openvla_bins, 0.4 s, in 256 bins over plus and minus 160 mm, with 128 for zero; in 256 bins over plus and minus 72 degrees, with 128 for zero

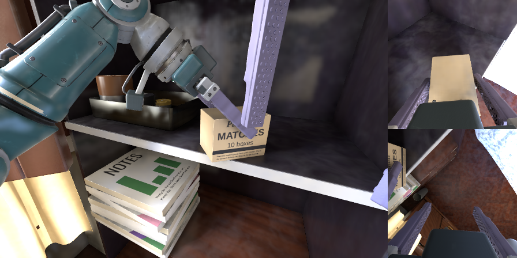R 66 2 99, -4 93 36, 32 36 -88, 80. L 73 -13 291, 70 57 42, 26 34 -90, 80. Camera 148, 0 -93 -36

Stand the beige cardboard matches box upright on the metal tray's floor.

128 128 128 128 128 128 255 128 128 128 128 128 128 245
